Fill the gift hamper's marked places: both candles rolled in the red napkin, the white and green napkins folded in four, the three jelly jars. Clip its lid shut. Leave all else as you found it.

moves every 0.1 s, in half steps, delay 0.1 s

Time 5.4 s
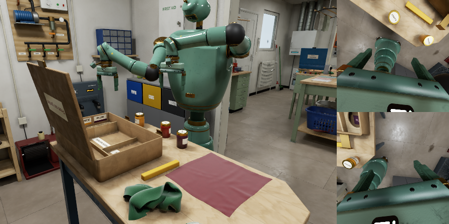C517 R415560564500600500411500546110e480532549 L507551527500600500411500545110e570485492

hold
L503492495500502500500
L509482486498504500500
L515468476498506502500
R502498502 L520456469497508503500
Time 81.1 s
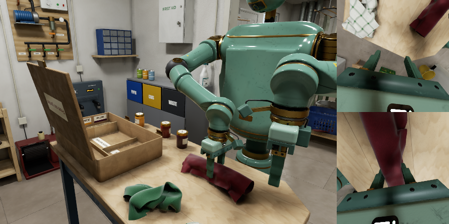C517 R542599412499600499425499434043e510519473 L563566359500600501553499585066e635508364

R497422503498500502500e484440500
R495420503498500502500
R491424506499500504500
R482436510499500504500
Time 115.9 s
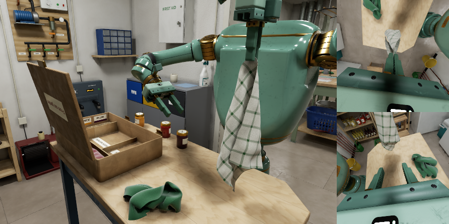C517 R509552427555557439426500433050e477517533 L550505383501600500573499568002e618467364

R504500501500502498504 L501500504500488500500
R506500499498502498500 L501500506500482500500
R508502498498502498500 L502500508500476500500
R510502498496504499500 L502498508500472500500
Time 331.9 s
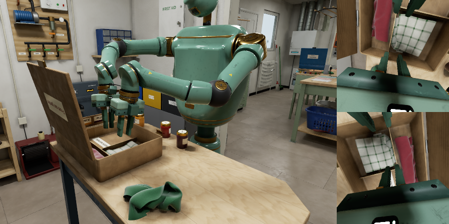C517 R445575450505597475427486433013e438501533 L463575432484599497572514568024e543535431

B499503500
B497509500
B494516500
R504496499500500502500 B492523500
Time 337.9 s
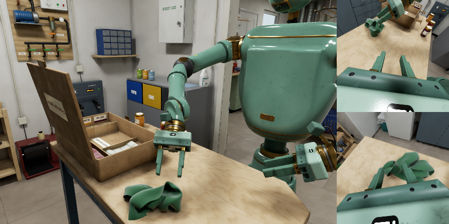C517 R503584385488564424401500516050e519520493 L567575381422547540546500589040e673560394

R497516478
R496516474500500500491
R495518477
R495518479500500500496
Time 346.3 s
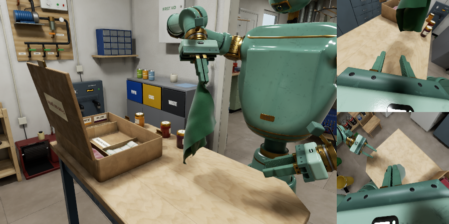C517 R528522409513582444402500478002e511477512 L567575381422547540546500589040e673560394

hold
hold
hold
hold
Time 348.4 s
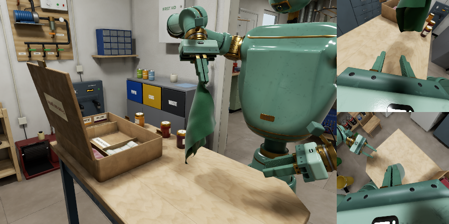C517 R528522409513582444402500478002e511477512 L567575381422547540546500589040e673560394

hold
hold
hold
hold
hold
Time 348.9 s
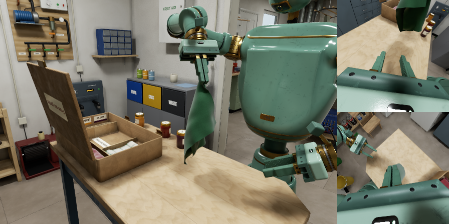C517 R528522409513582444402500478002e511477512 L567575381422547540546500589040e673560394

hold
hold
hold
hold
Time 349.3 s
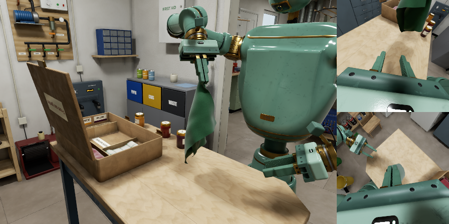C517 R528522409513582444402500478002e511477512 L567575381422547540546500589040e673560394

hold
hold
hold
hold
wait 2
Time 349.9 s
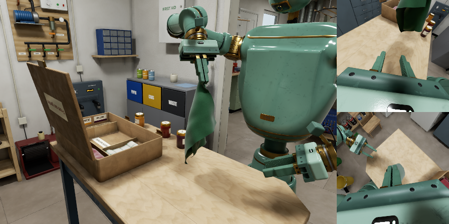C517 R528522409513582444402500478002e511477512 L567575381422547540546500589040e673560394

hold
hold
hold
hold
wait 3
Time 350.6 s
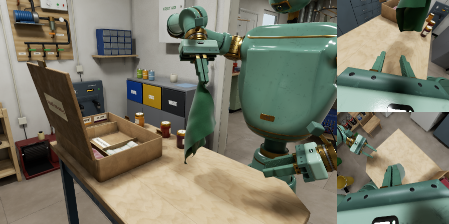C517 R528522409513582444402500478002e511477512 L567575381422547540546500589040e673560394

hold
hold
hold
hold
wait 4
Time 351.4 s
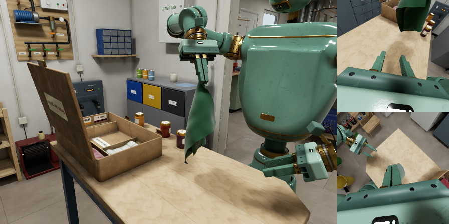C517 R528522409513582444402500478002e511477512 L567575381422547540546500589040e673560394

hold
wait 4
R502496502500496502500 L500498502500502502540
R502496502503492503500 L500496502502502502540
R501494504503488503500 L500496502502502502535
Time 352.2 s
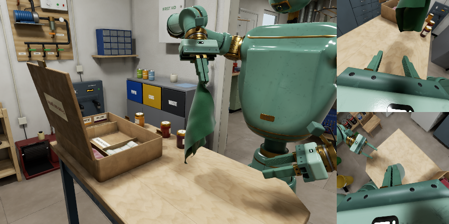C517 R528522409513582444403499476002e511477512 L567575382422546541546500589070e673560394

R501492504505486505500 L501496504502504502500
R499490504506484507500 L501494506503504503500
R499490504508482506500 L502494508503504505500
R501492504508480506500 L502494508503504505500
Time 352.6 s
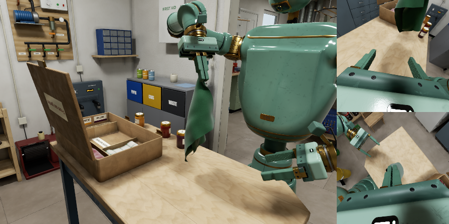C517 R528520409515585449406496466002e512477510 L567574382422544544548499588089e673560394

R501492504508480506500 L499494506503506503500
R499490504508480506500 L499492506501506504500
R499490504508480508500 L499492506503504503500
R501490504506480509500 L502494508503504503500
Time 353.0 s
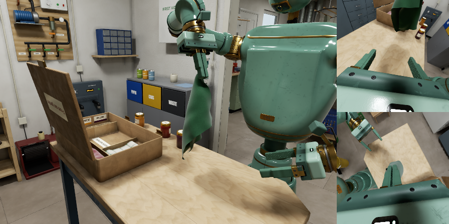C517 R528518410518589457413494451002e513476506 L567573384422541548552499586089e672560394

R500490502506480509500e509490484 L501494506503506503500
R498490502508480506500e511488483 L501494506503506505500
R501490504508480506500 L501492506503504505500
R501492504508482506500 L502494508503504503500
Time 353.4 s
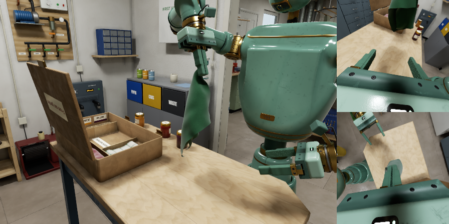C517 R528517411519591464420493440002e515475503 L567572385423537551555498584089e671560394

R501490504508482508500 L500492508503506503500
R499490504508480508500 L499492506503506503500
R499490504506480509500 L501492506503504505500
R499490504506480507500 L501494506503504505500
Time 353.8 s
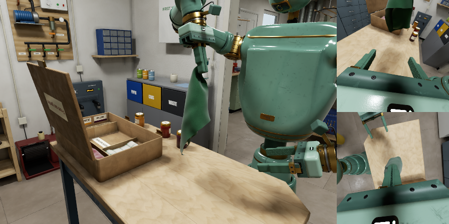C517 R528515411518594471430492429002e517473500 L567570386424534555558498582089e671560394

R501490504508480506500 L502494508503506503500
R501490504508480506500 L499492506503506503500
R499490504508480508500 L501494506503504503500
R499490504508480508500 L501494506503504503500
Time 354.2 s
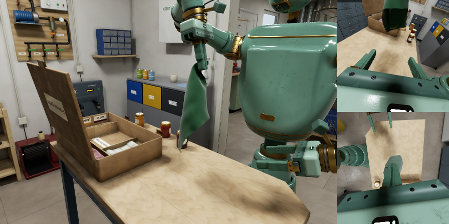C517 R527513412517596478442492419002e519472496 L567569387425531558561498580089e670560394

R501490504508480506500 L502494508503506505500
R501490504508480506500 L500494508503506505500
R499490504508482508500 L499494506503504503500
R499490504506482509500 L501492506503504503500
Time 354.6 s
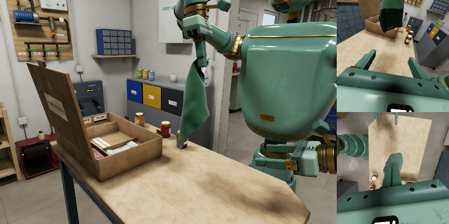C517 R527511413515598486455494411002e522471492 L567568389426527561563499577089e669560394

R499490504506480507500 L502492508503506503500
R501492504508480506500 L502492508503506505500
R501492504508480508500 L499494506
R501492504508482506500 L501494506503504503500
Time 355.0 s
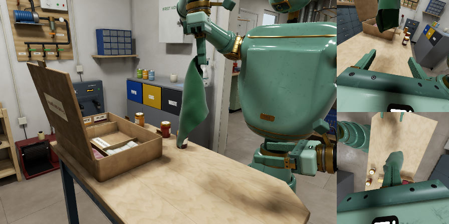C517 R527510413511599493467497405002e525470489 L567567390427523565566499575089e668560394

R499492504506484507500 L501494506503504503500
R498494502505488505500
R500496502503492503500 L499496504500502502500
hold
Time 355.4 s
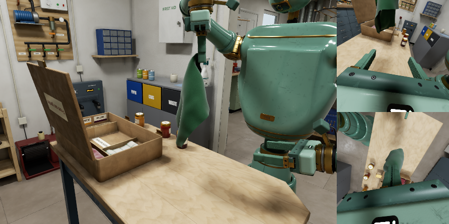C517 R527508414508600498478500403002e527469486 L567566391428521566568499574089e667560394

R500498502500498502500
R500498502500498500500
L502500500
hold
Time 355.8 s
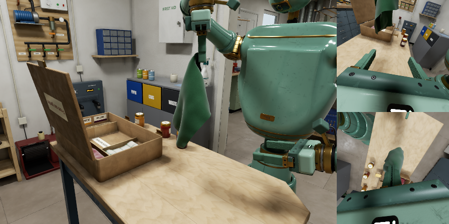C517 R527508414507600498479500402002e527469486 L567566391429521567568499573089e667560394

hold
hold
hold
hold
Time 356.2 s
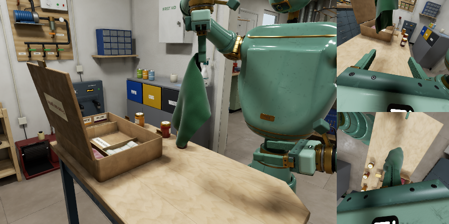C517 R527508414507600498479500402002e527469486 L568566391429521567568499573089e667560394

hold
hold
hold
hold
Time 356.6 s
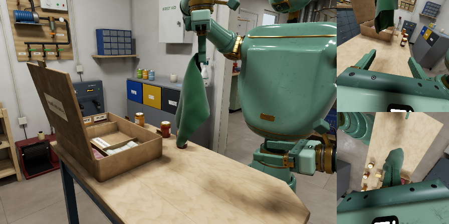C517 R527508414507600498479500402002e527469486 L568566391429521567568499573089e667560394

hold
hold
hold
hold
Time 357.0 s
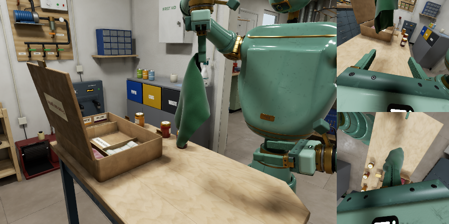C517 R527508414507600498479500402002e527469486 L568566391429521567568499573089e667560394

hold
hold
hold
hold
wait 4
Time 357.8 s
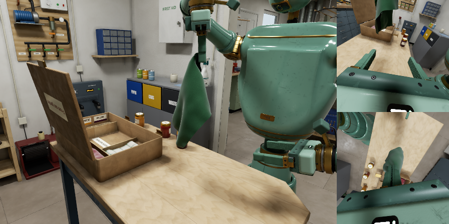C517 R527508414507600498479500402002e527469486 L568566391429521567568499573089e667560394

hold
hold
hold
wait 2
L495498497500502500480
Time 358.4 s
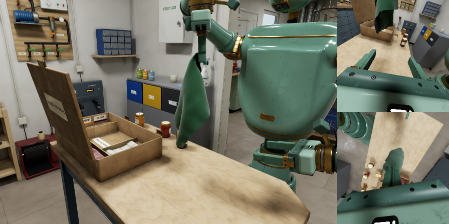C517 R527508414507600498479500402002e527469486 L568566391429521567568499573089e667560394

L488498490500504500500
L480498486500508500500
L475500481500510500500
L468500476500510500500
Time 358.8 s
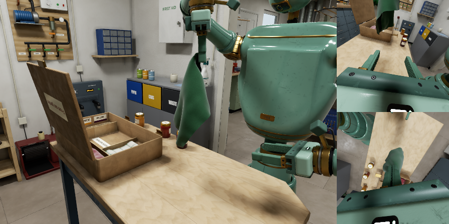C517 R527508414507600498479500402002e527469486 L565566389431521570571499570069e663559392

L463498473500510500500
L463498473500512500500
L463496473500512500500
L466498477498510500500
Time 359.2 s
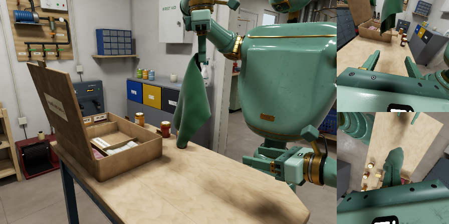C517 R527508414507600498479500402002e527469486 L557566383438520576577499564069e650552388

L470498478498508500500
L478500482498506498500
L485498489500504498500
L493498495
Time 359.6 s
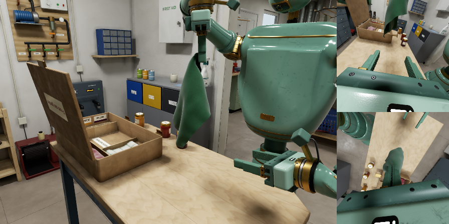C517 R527508414507600498479500402002e527469486 L552566379442520579581500559069e635542385

hold
L500500500498500500500
hold
L500498500
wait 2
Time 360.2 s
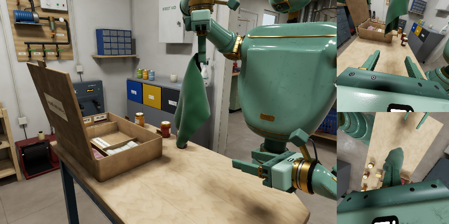C517 R527508414507600498479500402002e527469486 L551566378443520579581500558069e632540385

L502498500
hold
hold
hold
R500498502500506500500 L504496501500500500480
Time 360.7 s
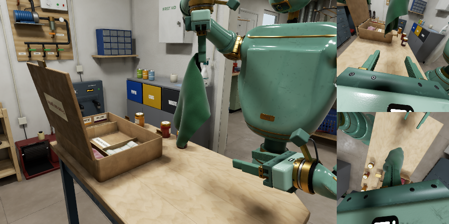C517 R527508414507600498479500402002e527469486 L551565378443520579581500559069e632540385

R500498502500512500500 L509492502500498500500
R503498503500518500500 L511490502500496500500
R505498505500524500500 L513488503500496500500
R505498505500530500500 L515484505502496500500
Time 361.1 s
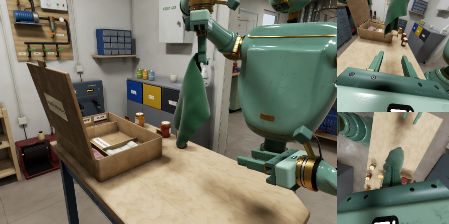C517 R527508414507600498470500405002e527468487 L552564378441521578580500560049e636542385

R503500505500534500500 L517482504502494500500
R503500505500536500500e501482512 L517482504500494502500
R505498505500534500500 L516482507500494502500
R506498507500534500500 L516482509500494500500
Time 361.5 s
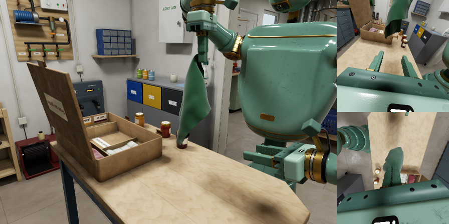C517 R528508415506600496447500415002e527466489 L556560379438520576577500563049e644546385

R504500507500536500500 L514484507500494500500
R503498505500536500500e494502510 L514482507502494502500
R505498505500534500500 L514482507502494502500
R505500505500534500500 L514482507500496500500
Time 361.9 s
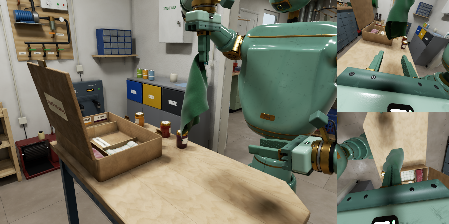C517 R528508416505600495427500431002e526464491 L559557380435520573574499567049e650550385

R503498505500536500500 L512482510500496500500
R504498507500536500500 L512484510500494500500
R504498507500536500500 L510484510500494502500
R503498505500534500500 L510484508500494502500
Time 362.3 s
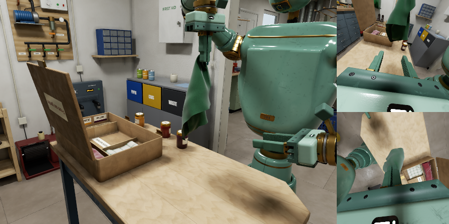C517 R529508417503600493412500452002e526462493 L561554382432520570572500570049e656552386

R503498505500534500500 L510484508502494500500
R505500505500534500500 L510484510502494500500
R506500507500536500500e497498507 L510484510500494502500
R505498505500536498500 L510484508500494502500
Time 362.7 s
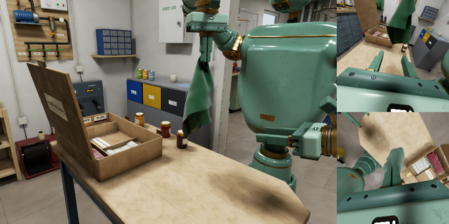C517 R529508418501600493403499476002e527459494 L563550384428519567568499573049e661553387

R503500505500534500500 L510484508500496500500
R503498505500534500500 L508484508500496500500
R506498507500536500500 L508484510500494500500
R505498505500536500500 L507484511500494502500
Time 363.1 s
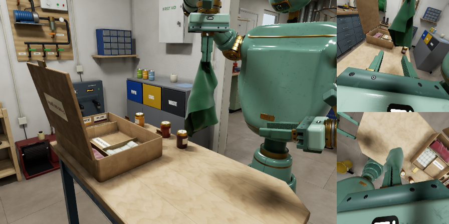C517 R530508419500600493400500501002e527458496 L565547385426519564565499576049e665554387

R503500505500534500500 L505484513500494502500
R503500505500534500500e499498504 L503484514500494500500
R504498507500536500500 L503484514500494500500
R503498505500536500500 L502486516502494500500
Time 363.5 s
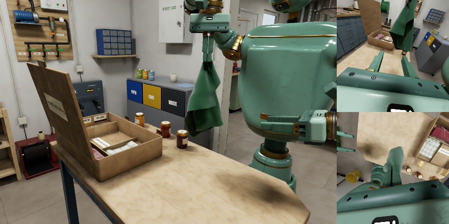C517 R531508420498600493404500527002e528455497 L565544388423519561562499579049e668555388

R503498505500534500500e503496503 L500486518500494502500
R505500505500534500500e498502502 L498486519500494502500
R505500505500536500500 L496486519500494500500
R503498505500536500500 L495484522500494500500
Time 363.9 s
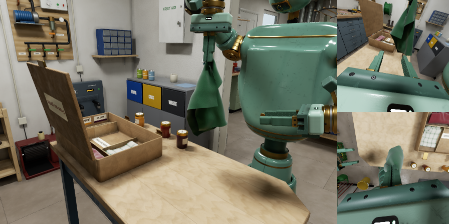C517 R532508421496600494414500551002e529455497 L565541392420518557558499581049e670557390

R505498505500534500500e502496502 L495486522500494500500
R505498505500534500500 L495486524500494502500
R503500505500536500500e502496502 L493486524500494502500
R503498505500536500500 L493486524500494500500
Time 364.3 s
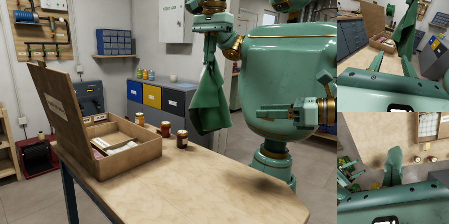C517 R532508422495600495430500571002e530453497 L564539396417518553554500584049e671558391

R504498507500534500500e502496502 L493486524500494500500
R506498507500534500500e498502500 L491486525500494500500
R503500505500534500500 L491486525500494502500
R503500503500532500500e500500500 L491488523
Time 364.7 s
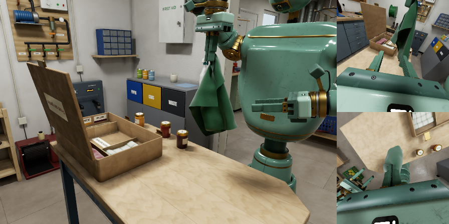C517 R533508424493600496450500587002e530453498 L562536401415518550550500586049e671559392

R503500503500528500500 L492490520502496500500
R503498503500522500500e498502500 L493492516500496500500
R503498503500516500500 L496494511
L497496507500498500500
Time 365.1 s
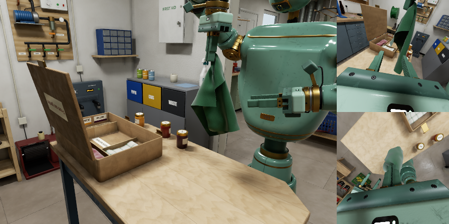C517 R534508424493600498467500594002e530452497 L560534405414518547548500588049e669560393

hold
hold
hold
hold
